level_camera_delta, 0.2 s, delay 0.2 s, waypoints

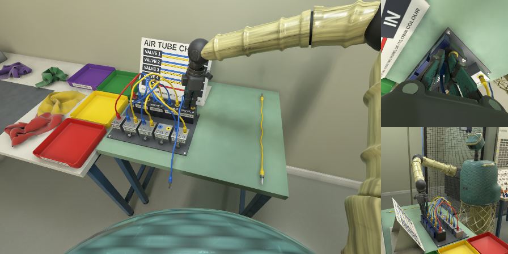R -5 524 602, -17 99 -3, 17 0 -98, 12. Camera 1447, 0 76 65, 100 0 0

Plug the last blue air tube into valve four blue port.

R501497499499501501511
